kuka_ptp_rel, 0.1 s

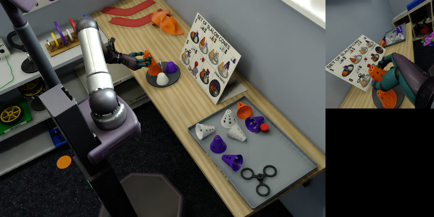R joints -66 68 0 82 115 -86 50, 455 325 166, 94 -10 -34, -11 -99 0, 44, tips 16 13 124, 24 69 125, 6 75 125, -10 41 61, -22 40 55. Torso joints 782. Base. Camera -191 -992 1434, 29 58 -76, 79 -60 -16

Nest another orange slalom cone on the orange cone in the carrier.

PTP_REL {A1 0.42, A2 2.10, A3 -0.16, A4 -4.25, A5 0.79, A6 -1.88, A7 -1.25}
GRIP(28.7)
